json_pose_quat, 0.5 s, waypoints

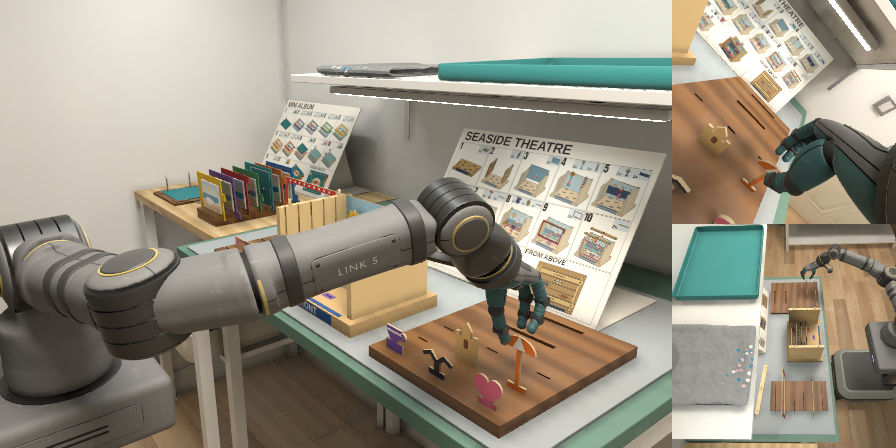R 516 -373 107, 14 1 -99, 99 0 14, 26, tips 12 20 105, 18 58 106, 3 59 106. Base. Camera -33 -779 445, 55 78 -29, 81 -58 -2
{"arm": {"position": [0.516, -0.373, 0.107], "rotation": [0.047, 0.704, 0.707, 0.052], "gripper": 0.026, "thumb": [0.012, 0.020, 0.105], "index": [0.018, 0.058, 0.106], "middle": [0.003, 0.059, 0.106]}, "base": [0.000, 0.000, 0.000]}

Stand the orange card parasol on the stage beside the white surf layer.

{"arm": {"position": [0.515, -0.379, 0.092], "rotation": [0.050, 0.706, 0.705, 0.052], "thumb": [0.013, 0.020, 0.105], "middle": [0.004, 0.059, 0.106]}}
